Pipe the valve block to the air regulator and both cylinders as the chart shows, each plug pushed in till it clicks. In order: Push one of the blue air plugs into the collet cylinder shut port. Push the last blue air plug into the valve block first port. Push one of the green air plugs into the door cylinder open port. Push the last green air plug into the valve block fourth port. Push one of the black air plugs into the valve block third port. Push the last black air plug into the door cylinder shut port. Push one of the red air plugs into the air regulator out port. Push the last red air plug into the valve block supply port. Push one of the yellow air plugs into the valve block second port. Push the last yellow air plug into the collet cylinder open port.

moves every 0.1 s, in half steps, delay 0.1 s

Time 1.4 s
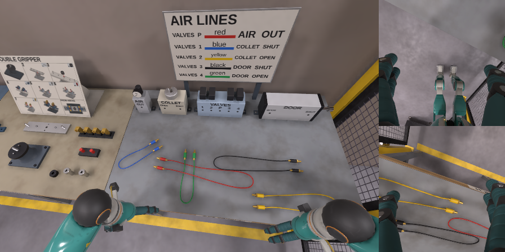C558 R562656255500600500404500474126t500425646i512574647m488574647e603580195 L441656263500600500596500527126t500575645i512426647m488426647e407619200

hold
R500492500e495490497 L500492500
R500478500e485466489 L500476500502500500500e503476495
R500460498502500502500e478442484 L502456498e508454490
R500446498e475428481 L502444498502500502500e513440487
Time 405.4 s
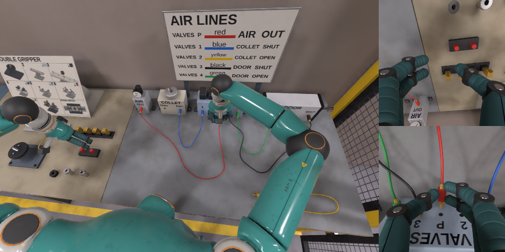C558 R519667361504599510400503506006t500488645i512511647m488511646e565610297 L386642326503599510404499530040t500529645i512472647m488472646e323590277

hold
hold
hold
R501500502
R502500503
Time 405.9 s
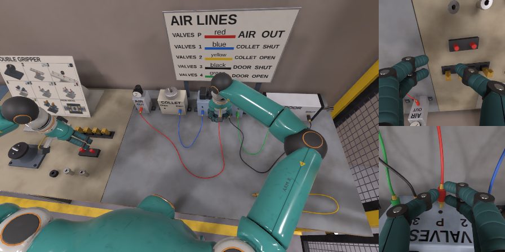C558 R520667362504599510400503506006t500488645i512511647m488511646e564611298 L386642326503599510404500530040t500529645i512472647m488472646e323590277

R503500505
R503500505
R503500505
R501500506
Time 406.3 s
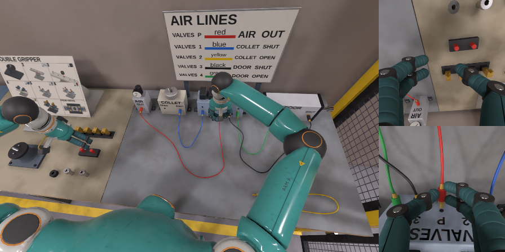C558 R520667364504599510400503506006t500488645i512511647m488511646e563611298 L386642326503599510404500530040t500529645i512472647m488472646e323590277

R502500508
R502500508
R501500506
R499500507503500501500
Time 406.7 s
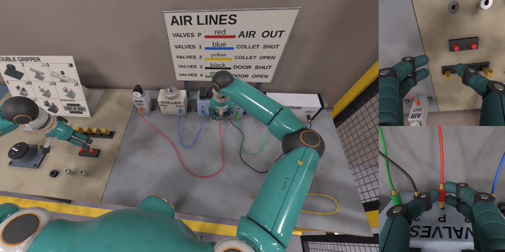C558 R521667365504599510400503506006t500488645i512511647m488511646e563611299 L386642326503599510404500530040t500529645i512472647m488472646e323590277

R499500507
R501500506500500500500
R501500506
R502500508
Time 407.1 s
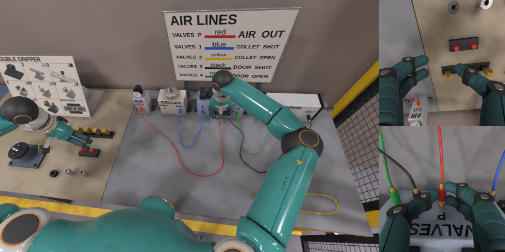C558 R521667366503599511400503506006t500488645i512510647m488511646e562611299 L386642326503599510404499530040t500529645i512472647m488472646e323590277

R502500508t500506498m500497499
R502500508m500496499
Rt500507497i500492497
R500500504
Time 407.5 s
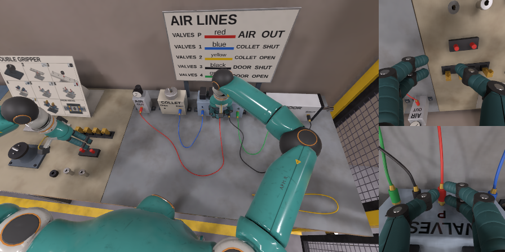C558 R521667367503599511400503506006t500488645i512510647m488511646e562611300 L386642326503599510404500530040t500529645i512472647m488472646e323590277

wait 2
Rt500510496i500490496m500494498
R501500502t500513494i500487495m500491496
Rt500508496i500492496m500495498
Rt500500499i500501499m500502500
Rt500494501i500507500m500507501
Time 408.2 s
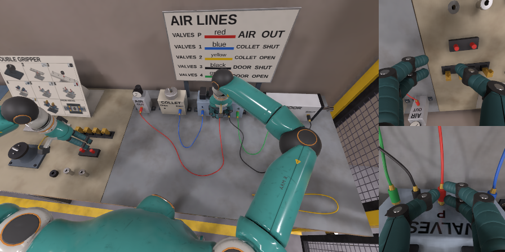C558 R521667367503599511400503506005t500489645i512510647m488510646e561611300 L386642326503599510404500530040t500529645i512472647m488472646e323590277

Rt500493501i500507500m500507501
Rt500493501i500507500m500507501
Rt500496500i500504500m500503500
Rt500499500i500501500
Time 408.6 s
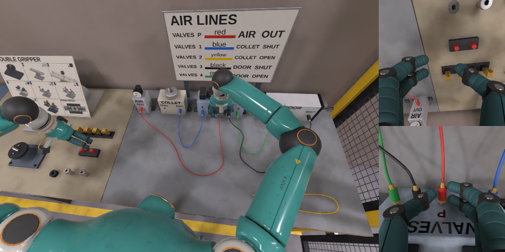C558 R521667368503599511400503506019t500481646i512517647m488517647e561611300 L386642326503599510404500530040t500529645i512472647m488472646e323590277

hold
R501502497502502499500
R501504497
R500506500504502500500
